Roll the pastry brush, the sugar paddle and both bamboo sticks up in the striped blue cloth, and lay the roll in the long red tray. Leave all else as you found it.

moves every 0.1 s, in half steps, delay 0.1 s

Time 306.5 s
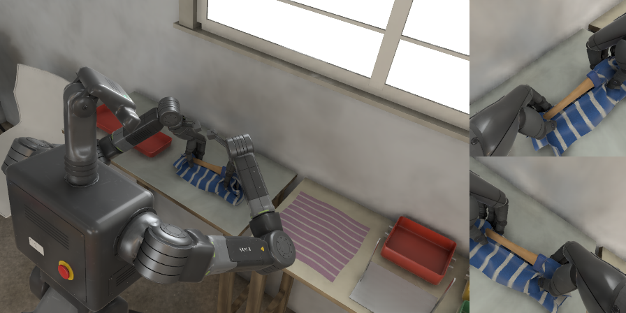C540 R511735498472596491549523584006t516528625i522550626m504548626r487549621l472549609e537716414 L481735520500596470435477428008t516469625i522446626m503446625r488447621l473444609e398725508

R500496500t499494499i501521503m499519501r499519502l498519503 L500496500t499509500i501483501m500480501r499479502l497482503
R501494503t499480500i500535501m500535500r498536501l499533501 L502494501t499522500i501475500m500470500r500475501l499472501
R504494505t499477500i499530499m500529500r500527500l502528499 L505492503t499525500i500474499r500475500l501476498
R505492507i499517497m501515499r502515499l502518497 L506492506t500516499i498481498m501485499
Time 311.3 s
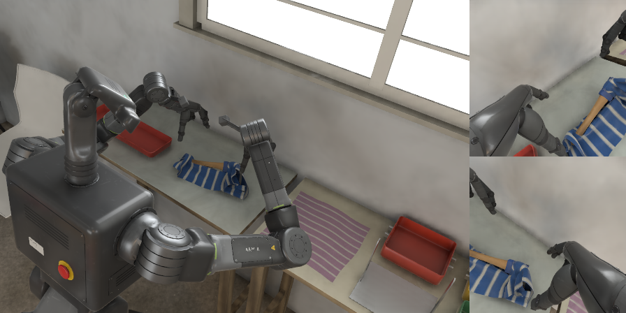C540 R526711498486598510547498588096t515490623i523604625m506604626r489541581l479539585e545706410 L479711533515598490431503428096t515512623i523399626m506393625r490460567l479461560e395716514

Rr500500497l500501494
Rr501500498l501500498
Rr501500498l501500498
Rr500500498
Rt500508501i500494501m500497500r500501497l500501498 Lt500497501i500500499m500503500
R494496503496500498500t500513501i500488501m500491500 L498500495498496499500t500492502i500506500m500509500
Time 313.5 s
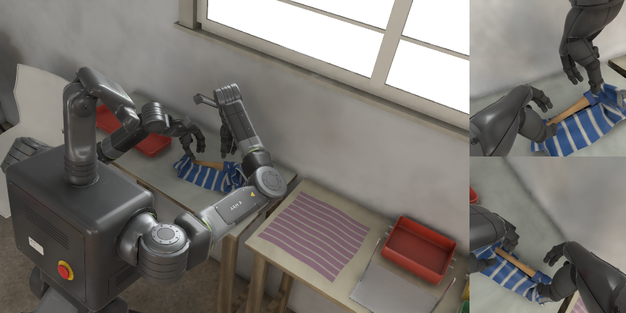C540 R507716513492593463539537585043t515518625i524575625m506576625r490540566l478539560e529686439 L482724519533593485455502411031t515476624i523430625m506431625r490460565l478461559e394730504

R499498497
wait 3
R501498498
hold
hold
R500502496501500503500 L501502498
R499510493e509498491 L501506498
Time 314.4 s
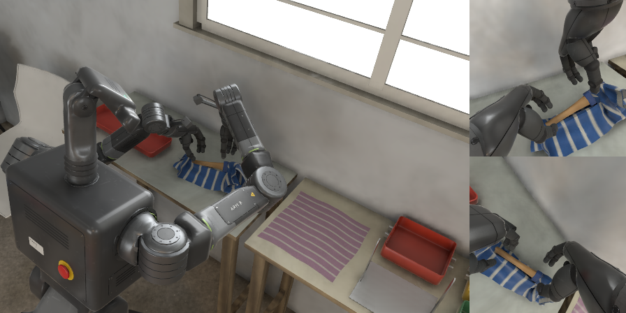C540 R508716513492593463539537584043t515518624i524575625m506576625r490540566l478539560e529686439 L482724519533593485455502411032t515477624i523430625m506430625r490460566l478461560e394730504

R499520488503502504500e517498484 L504514497
R497526485504502505500e518506483 L505516496
R498528483503502506500 L506522492
R497528485503502506500 L506522492
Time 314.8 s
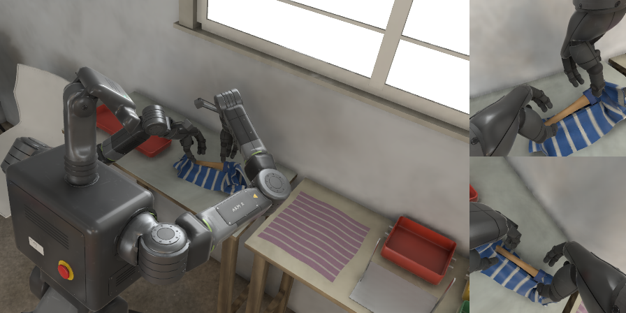C540 R507720511490593464539537585043t515518624i524575625m506576625r490540566l478539560e532686437 L483727519533593486455502411032t515477624i523430625m506430625r490460566l478461560e393731503

R498522487502504505500 L506518494
R498514490503502504500 L505510496
R499506493
L499500497
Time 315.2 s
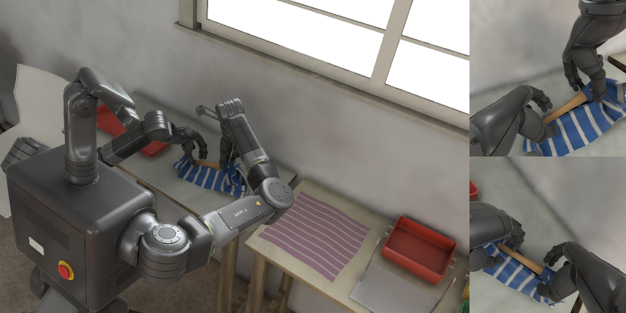C540 R507725509486593466539537585043t515518624i524575625m506576625r490540566l478539560e534690434 L484731518533593486455502411032t515477624i523430625m506430625r490460566l478461560e393733502

hold
hold
Lt500495500i500504500m500504500
hold
Lt500495500m500505500
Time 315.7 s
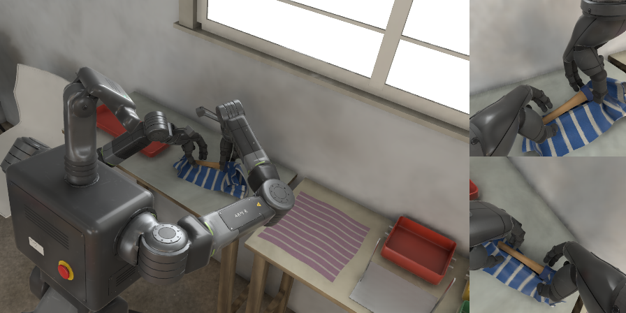C540 R507725509485593466538537585043t515518624i524575625m506576625r490540566l478539560e535691433 L484731518533593485455502411030t515476624i523431625m506430625r490460566l478461560e393733501

Lt500496500i500504500m500504500
Lt500496500m500504500
Lt500496500i500504500m500505500
Lt500496500i500504500m500505500
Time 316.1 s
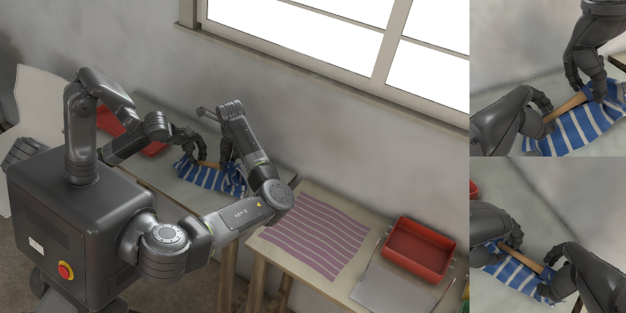C540 R507725509485593466538537585043t515518624i524575625m506576625r490540566l478539560e535691433 L484731518533593485455502411019t515470624i523436625m506436625r490460566l478461560e393733501

Lt499496500i500504500m500505500
Lt499496500i500504500m500505500
Lt500496500i500504500m501500500
Lt500496500i500504500m500498500
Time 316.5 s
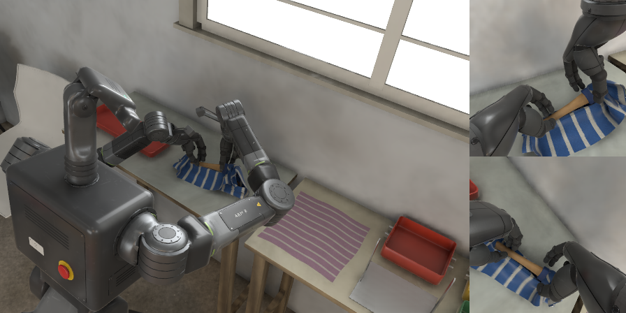C540 R507725509485593466538537585043t515518624i524575625m506576625r490540566l478539560e535691433 L484731518533593485455502411009t515465624i523441625m506442625r490460566l478461560e393733501

Lt500495500i500504500
Lt500495500i500504500m500499500
Lt500495500i500505500
Lt500494500i500505500
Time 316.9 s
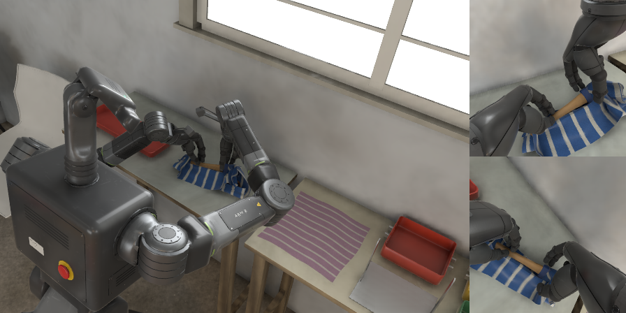C540 R507725509485593466538537585043t515518624i524575625m506576625r490540566l478539560e535691433 L484731518533593486455502411002t515460625i523445625m506440625r490460566l478461560e393733501

Lt500497499i500501500m500501500
Lt501493497i499503498m500503499r500500498l501499499
Lr500500497l501500497
Lt501493497i499504498m500504498l501500497
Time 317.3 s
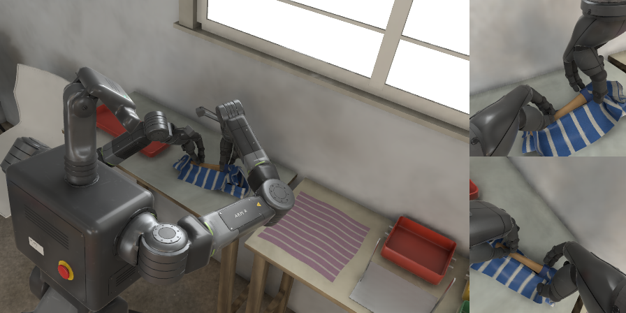C540 R507725509485593466538537585043t515518624i524575625m506576625r490540566l478539560e535691433 L484731518533593486455502411000t515457625i524447626m506442625r490460566l479461559e393733501

Lm500502499r500500497l500500497
Lt501494498m500502500r500500497
Ll500499498
Lr500499498
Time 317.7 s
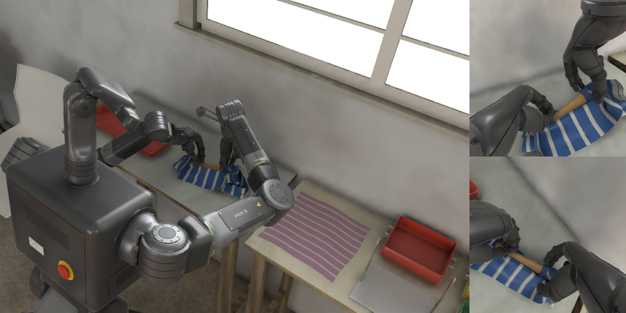C540 R507725509485593466538537585043t515518624i524576625m506576625r490540566l478539560e535691433 L484731518533593485455502411000t515455623i524447625m506444624r490460562l479461556e393733501

Ll500499499
hold
hold
Rt500505500i500495500m500495500
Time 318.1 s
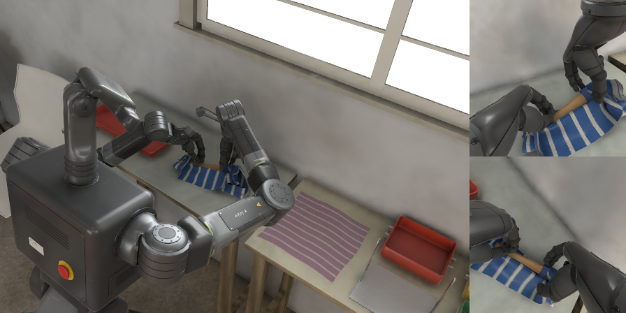C540 R507725509485593466538537585043t515518624i524576625m506576625r490540566l478539560e535691433 L484731518533593486455502411000t515455623i524447625m506445624r490459560l478460554e393733501

hold
Rt500505500i500495500m500495500
Rt500505500i500499500m500501500
Rt500504500
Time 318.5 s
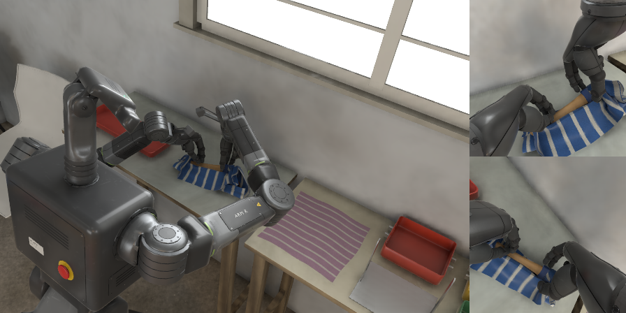C540 R507725509485593466538537585034t515522625i524572626m506572626r490540566l478539560e535691433 L484731518533593485455502411000t515455624i524447625m506445624r490459560l478460554e393733501

Rt500504500 Lr500500501
Rt500505500m500501500
Rt500505500 Lt501494498
Rt500505500 Lt501495498
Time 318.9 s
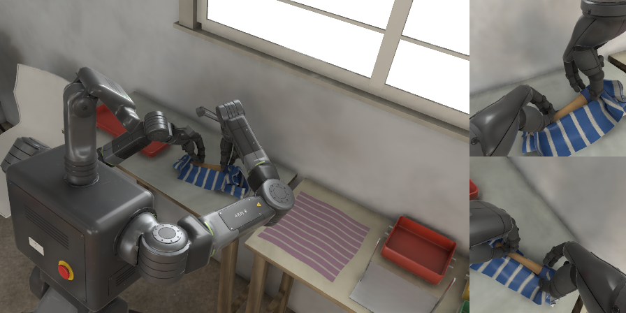C540 R507725509485593466538537585031t515528625i524572626m506574626r490540566l478539560e535691433 L484731518533593485455502411000t515455624i524447625m506445624r490459560l478460554e393733501

Rt500504500
Rt500504500
Rt500504500 Ll501500501
Rt500504500
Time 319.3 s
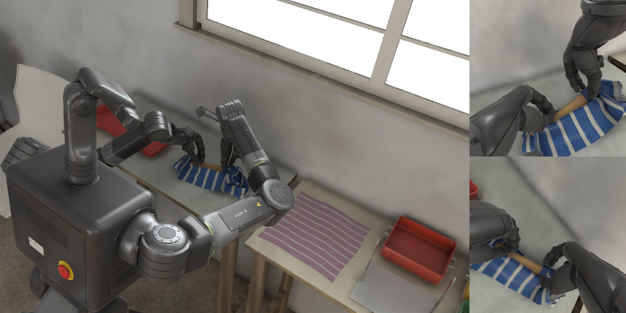C540 R507725509485593466538537585025t515533625i524572626m506574626r490540566l478539560e535691433 L484731518533593485455502411000t515455623i524447625m506445624r490459561l478460554e393733501

Rt500504500
Rt500504500
Rt500504500
Rt500504500
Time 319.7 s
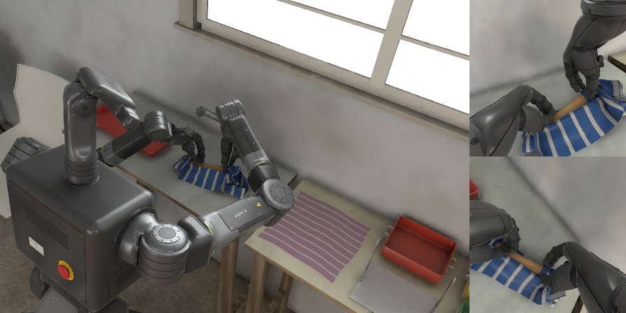C540 R507725509485593466538537585020t515538625i524572626m506574626r490540566l478539560e535691433 L484731518533593485455502411000t515455623i524447625m506445624r490459561l479460555e393733501

Rt500502500i500498500m500499500
Rt500504498i500495499m500496499r500500499l501500498
Rr500500497
Rm500496499l500500497
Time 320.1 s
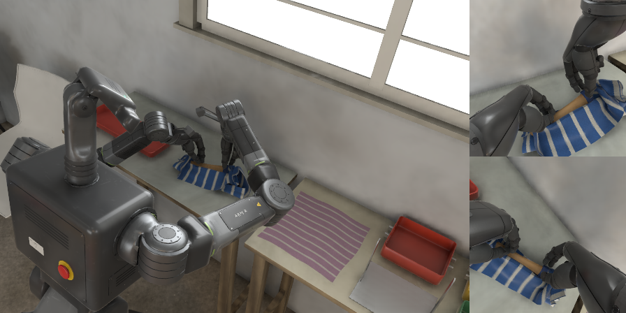C540 R507725509485593466538537585015t516542624i524570626m506573625r490540566l479539559e535691433 L484731518533593485455502411000t515455623i524447625m506445624r490459561l479460555e393733501

Rt500501500m500498500r500500497
Rr500501497l500500498
Rl501501498
hold
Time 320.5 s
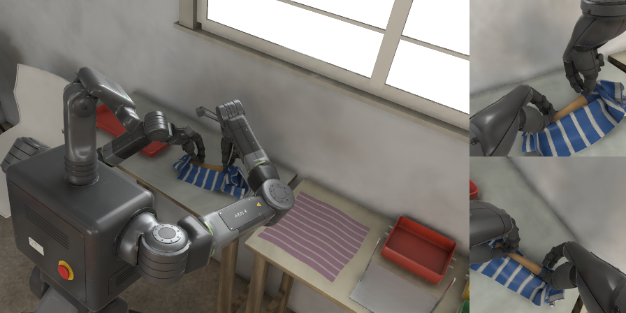C540 R507725509485593466538537585010t516544623i524568625m506570625r490540562l478539556e535691433 L484731518533593485455502411000t515455623i524447625m506445624r490459561l479460555e393733501

hold
hold
hold
Ri500499500
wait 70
Rt500495501i499500500r500500501l500500501 Lt500501500i500499500m500497500r500500501l500500501
Rt499484501i500503500m500501500r500499503l501499502 Lt500511501i500491501m500491501r500500502l500500502
Rt499478501i500504500m500502500r500499505l501498503 Lt500518501i501486501m500488501r500502503l500500503
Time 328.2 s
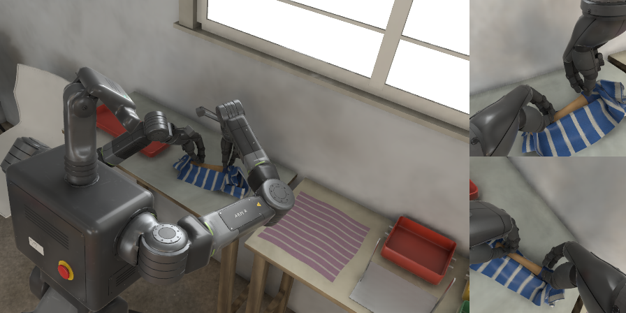C540 R507725509485593466538537585010t516544623i524568625m506570625r490541561l479540555e535691433 L484731518533593485455502411000t515456623i524447625m506444624r490459561l479460555e393733501

Ri500504500r500499503l500499503 Lt500518501i500487500m500490501r500501503l500500502
Rr500500502 Lt500510500l500500502
Rl500500501 Lt500504500m500498500r500500502l500501501
Lr500500502
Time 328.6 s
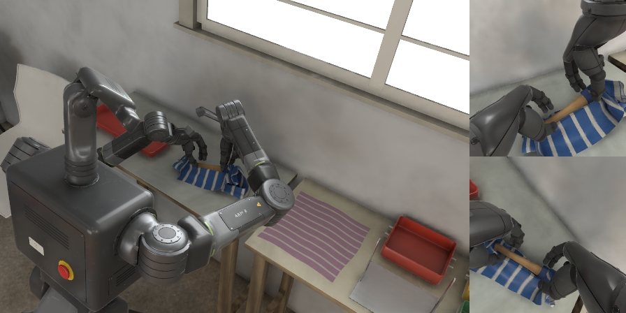C540 R507725509485593466538537585034t515523624i523572625m506572625r490540565l479539559e535691433 L484731518533593485455502411027t515474625i524433625m507432626r490460565l479460558e393733501

Ll500501501
hold
hold
hold
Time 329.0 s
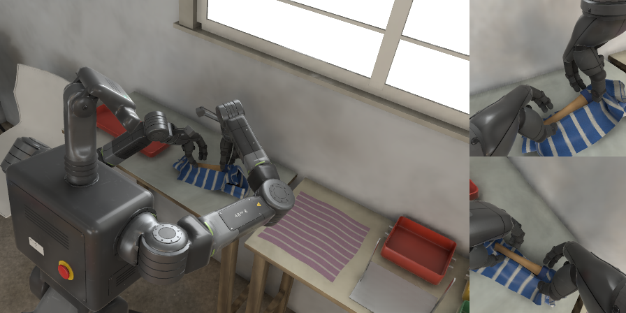C540 R507725509485593466538537585035t515522624i523572625m506572625r490540566l479539559e535691433 L484731518533593485455502411028t515475625i524432625m507432625r490460566l479461559e393733501

hold
hold
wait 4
R504492502t500495500i500505500m500505500
R508482502t500489500i500511500m500511500 L500498500499502502500
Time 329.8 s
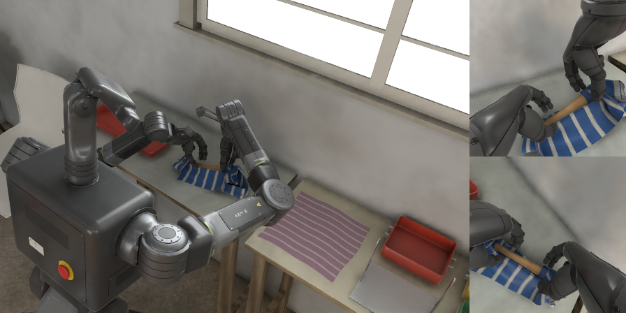C540 R507725509485593466538537585036t515522624i523572625m506572625r490540566l479539559e535691433 L484731518533593486455502411028t515475625i524432625m507432625r490460566l479461560e393733501

R513468505t501488500i500511500m500511500 L502496501497502505500
R516458504 L502496501494500506500
R522458496506500501500 L503496499494500506500
R528464485513500500500t500499500 L503498499494500506500
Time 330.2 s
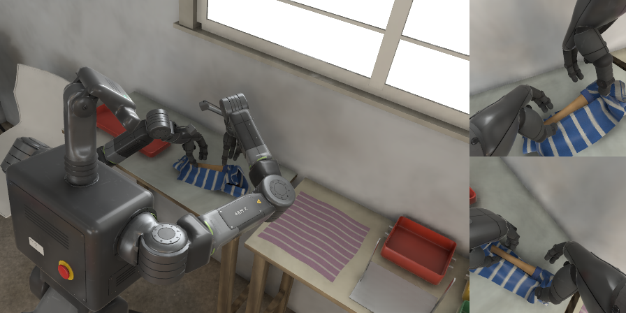C540 R510719510485593467538537585059t515510624i523584625m506584625r490540566l479539559e535688434 L484731518530594483454498411028t515475625i524432625m507432625r490460566l479461560e394732502

R531480471521500500500 L503498499494500508500
R530492464525500500500 L503496499494500508500
R530498460527500501500 L502496501494500508500
R530500461529500502500 L502498501494500508500
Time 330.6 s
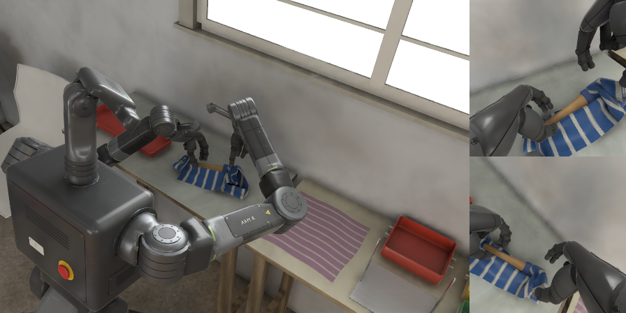C540 R516716505485597481538524589060t515509624i523584625m506584625r490540566l479539559e541689426 L485731518525594479454492411028t515475625i524432625m507432625r490460566l479461560e397731503

R527498462527500501500 L502500501494500506500
R525498466524500501500 L502498501494500506500
R520496475518500500500
R514496482513498500500 L500498500498500504500
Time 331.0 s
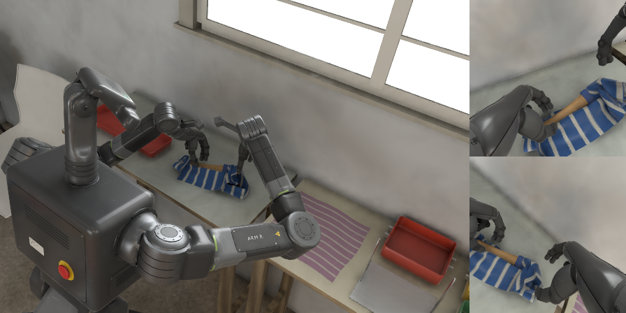C540 R521716499485599498538508592060t515509624i523584625m506584625r490540566l479539559e548695411 L485731519521594475455486412028t515475625i524432625m507432625r490460566l479461560e400729504

R505496491e509500480
Re505496491
hold
hold
